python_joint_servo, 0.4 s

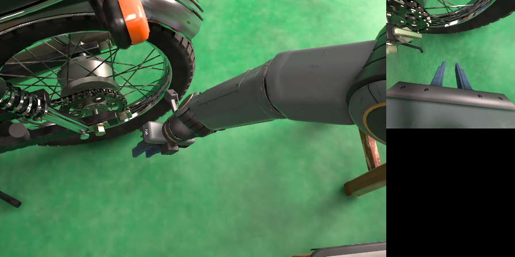R joints -51 60 90 92 21 -39, 595 654 188, 2 60 -80, 8 -80 -60, 30. Torso joints 95. Camera 314 511 988, 39 -1 -92, -10 -99 -4
arm.servo_j([-0.890, 1.047, 1.568, 1.601, 0.371, -0.679])
arm.gripper.move(0.030)
torso.move(0.095)

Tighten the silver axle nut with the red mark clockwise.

arm.servo_j([-0.974, 1.014, 1.589, 1.603, 0.184, -0.875])
